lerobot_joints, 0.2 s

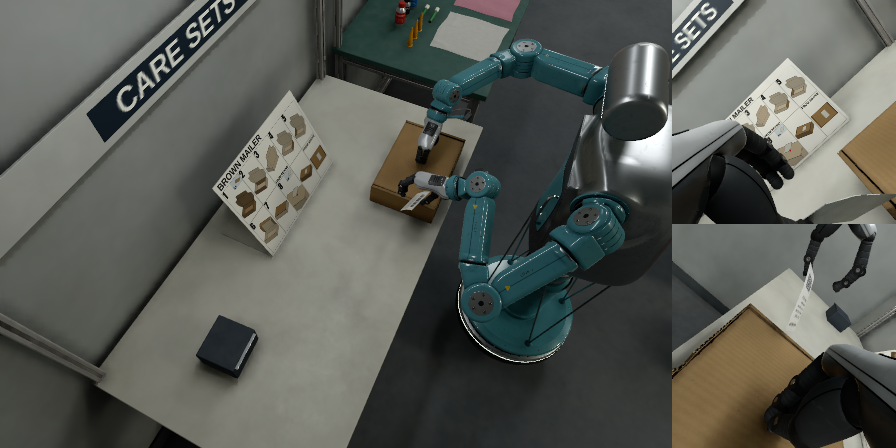R joints 90 27 -89 84 102 -49 -34, 536 -13 92, 2 7 -100, 14 99 7, 0, tips 15 45 123, 21 49 125, 6 48 124. L joints 53 46 -40 137 24 -95 57, 504 206 189, 31 0 -95, -95 -1 -31, 43, tips 15 -16 124, 21 -74 125, 4 -74 125. Torso joints 257. Base. Camera 395 967 1228, 22 -48 -85, -91 -42 0
{"right_j1.pos": 89.9, "right_j2.pos": 26.6, "right_j3.pos": -89.3, "right_j4.pos": 83.5, "right_j5.pos": 102.3, "right_j6.pos": -48.8, "right_j7.pos": -33.6, "right_grip.pos": 0, "right_thumb_x.pos": 14.5, "right_thumb_y.pos": 44.8, "right_thumb_z.pos": 122.8, "right_index_x.pos": 21.4, "right_index_y.pos": 49.4, "right_index_z.pos": 125.1, "right_middle_x.pos": 6.4, "right_middle_y.pos": 48.5, "right_middle_z.pos": 124.3, "left_j1.pos": 53.2, "left_j2.pos": 46.4, "left_j3.pos": -40.0, "left_j4.pos": 137.5, "left_j5.pos": 24.2, "left_j6.pos": -95.2, "left_j7.pos": 56.9, "left_grip.pos": 45, "left_thumb_x.pos": 15.1, "left_thumb_y.pos": -15.8, "left_thumb_z.pos": 124.3, "left_index_x.pos": 21.3, "left_index_y.pos": -74.0, "left_index_z.pos": 125.5, "left_middle_x.pos": 4.1, "left_middle_y.pos": -74.5, "left_middle_z.pos": 125.3, "t1.pos": 256.8, "forward.pos": 0.0, "left.pos": 0.0, "turn_left.pos": 0.0}

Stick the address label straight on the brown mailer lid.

{"right_j1.pos": 89.9, "right_j2.pos": 28.1, "right_j3.pos": -90.3, "right_j4.pos": 88.3, "right_j5.pos": 100.1, "right_j6.pos": -47.6, "right_j7.pos": -29.7, "right_grip.pos": 0, "right_thumb_x.pos": 19.1, "right_thumb_y.pos": 71.6, "right_thumb_z.pos": 108.4, "right_index_x.pos": 19.1, "right_index_y.pos": 29.3, "right_index_z.pos": 115.0, "right_middle_x.pos": 5.2, "right_middle_y.pos": 40.1, "right_middle_z.pos": 119.5, "left_j1.pos": 53.2, "left_j2.pos": 46.5, "left_j3.pos": -39.6, "left_j4.pos": 137.3, "left_j5.pos": 25.0, "left_j6.pos": -95.3, "left_j7.pos": 56.8, "left_grip.pos": 41, "left_thumb_x.pos": 14.9, "left_thumb_y.pos": -19.1, "left_thumb_z.pos": 124.1, "left_index_x.pos": 21.3, "left_index_y.pos": -74.6, "left_index_z.pos": 125.7, "left_middle_x.pos": 4.1, "left_middle_y.pos": -74.5, "left_middle_z.pos": 125.3, "t1.pos": 256.6, "forward.pos": 0.0, "left.pos": 0.2, "turn_left.pos": 0.0}
